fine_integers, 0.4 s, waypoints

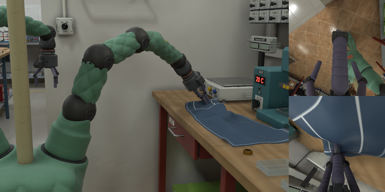R 375 -779 901, -2 -59 -80, 3 80 -59, 8. L 493 -49 974, 0 0 -100, 0 -100 0, 102. Camera -1183 -184 1269, 96 -18 -21, -18 -98 1
37541,-77916,90089,-599,-29749,9785,777,49264,-4884,97418,-31395,-11,32,10200

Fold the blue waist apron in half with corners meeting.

37967,-77408,91744,-583,-29759,9722,562,49288,-4890,97408,-31391,-15,38,10200
